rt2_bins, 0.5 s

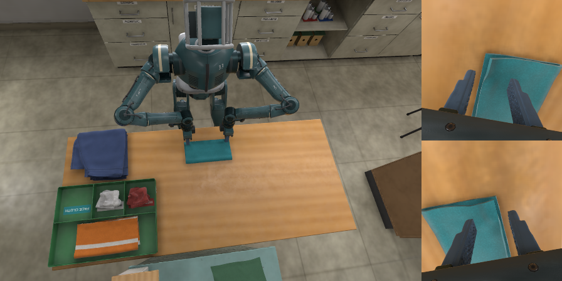R 322 -113 52, 19 1 -98, -98 -1 -19, 44. L 322 117 52, 20 0 -98, 98 0 20, 44. Base. Camera 854 -139 1323, -37 12 -92, 11 99 8

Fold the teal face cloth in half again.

0 136 127 150 128 151 128 154 135 129 149 128 150 128 153 128 128 128
